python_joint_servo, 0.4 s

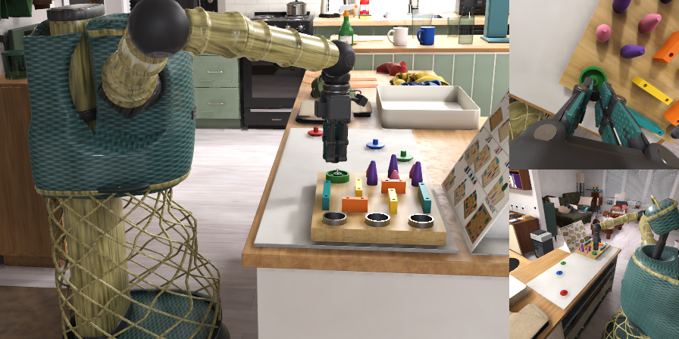R joints 140 60 40 120 -72 -76 34, 611 -340 113, 0 -1 -100, 23 -97 1, 15. Torso joints 505. Base. Camera 578 -1915 562, -10 95 -30, 100 10 -2
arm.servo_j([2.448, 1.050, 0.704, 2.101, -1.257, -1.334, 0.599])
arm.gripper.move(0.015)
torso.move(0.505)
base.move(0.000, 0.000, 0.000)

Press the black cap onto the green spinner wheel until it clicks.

arm.servo_j([2.428, 1.030, 0.705, 2.094, -1.257, -1.304, 0.606])
arm.gripper.move(0.000)
